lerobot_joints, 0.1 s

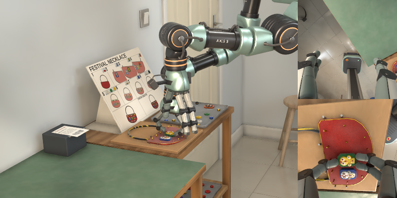R joints 2 7 75 4 -75 -130, 424 -303 23, 4 -5 -100, -62 78 -7, 37, tips 0 -29 130, 12 26 131, -12 26 131. L joints 41 -12 58 -9 -100 96, 614 135 243, 0 0 -100, 0 -100 0, 126, tips 0 75 145, 12 -74 147, -12 -74 147. Torso joints 945. Base. Camera 1195 1283 699, -38 -88 -29, -91 41 -4
{"right_j1.pos": 2.1, "right_j2.pos": 6.9, "right_j3.pos": 75.0, "right_j4.pos": 3.9, "right_j5.pos": -74.7, "right_j6.pos": -129.5, "right_grip.pos": 30, "right_thumb_x.pos": 0.0, "right_thumb_y.pos": -28.6, "right_thumb_z.pos": 129.7, "right_index_x.pos": 11.5, "right_index_y.pos": 25.9, "right_index_z.pos": 131.0, "right_middle_x.pos": -11.5, "right_middle_y.pos": 26.0, "right_middle_z.pos": 130.7, "left_j1.pos": 40.8, "left_j2.pos": -11.5, "left_j3.pos": 58.3, "left_j4.pos": -8.9, "left_j5.pos": -99.5, "left_j6.pos": 96.1, "left_grip.pos": 100, "left_thumb_x.pos": 0.0, "left_thumb_y.pos": 75.2, "left_thumb_z.pos": 145.4, "left_index_x.pos": 11.5, "left_index_y.pos": -74.1, "left_index_z.pos": 146.5, "left_middle_x.pos": -11.5, "left_middle_y.pos": -74.1, "left_middle_z.pos": 146.5, "t1.pos": 945.0, "forward.pos": 0.0, "left.pos": 0.0, "turn_left.pos": 0.0}

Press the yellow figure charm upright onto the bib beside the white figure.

{"right_j1.pos": 2.0, "right_j2.pos": 6.9, "right_j3.pos": 75.0, "right_j4.pos": 3.9, "right_j5.pos": -74.7, "right_j6.pos": -129.5, "right_grip.pos": 28, "right_thumb_x.pos": 0.0, "right_thumb_y.pos": -28.6, "right_thumb_z.pos": 129.2, "right_index_x.pos": 11.5, "right_index_y.pos": 24.8, "right_index_z.pos": 130.9, "right_middle_x.pos": -11.5, "right_middle_y.pos": 24.9, "right_middle_z.pos": 130.3, "left_j1.pos": 40.8, "left_j2.pos": -11.6, "left_j3.pos": 58.3, "left_j4.pos": -8.9, "left_j5.pos": -99.5, "left_j6.pos": 96.1, "left_grip.pos": 100, "left_thumb_x.pos": 0.0, "left_thumb_y.pos": 75.2, "left_thumb_z.pos": 145.4, "left_index_x.pos": 11.5, "left_index_y.pos": -74.1, "left_index_z.pos": 146.5, "left_middle_x.pos": -11.5, "left_middle_y.pos": -74.1, "left_middle_z.pos": 146.5, "t1.pos": 945.0, "forward.pos": -0.2, "left.pos": -0.1, "turn_left.pos": 0.0}
